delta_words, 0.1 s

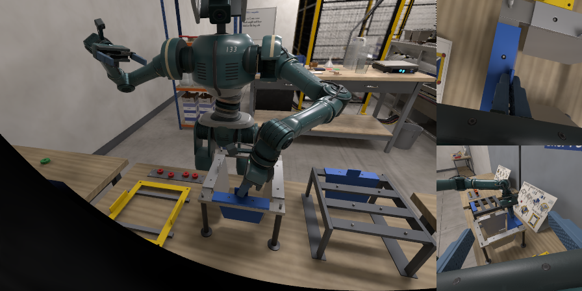R -306 91 717, 77 23 -60, -58 -15 -80, 110. L 55 417 430, -36 93 8, 23 0 97, 4. Base. Camera 613, -2 52 86, 100 4 0

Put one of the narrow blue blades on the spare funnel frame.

R right 0 L right 0 tipright 1 open 20 B500500500
